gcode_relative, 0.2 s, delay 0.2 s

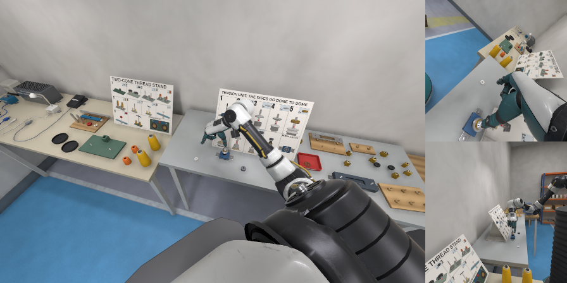R 452 -299 114, 0 0 -100, 65 76 0, 65, tips 15 -7 124, 18 101 125, 5 45 89, -10 40 66, -21 39 60. Base. Head -32 50. Camera 57 -46 688, 54 -34 -77, -53 -85 0

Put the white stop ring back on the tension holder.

G91 G1 X0.0 Y0.0 Z0.0 A0.0 B0.0 C0.0 S70.9
M100 (middle) -0.1 -1.3 -1.5
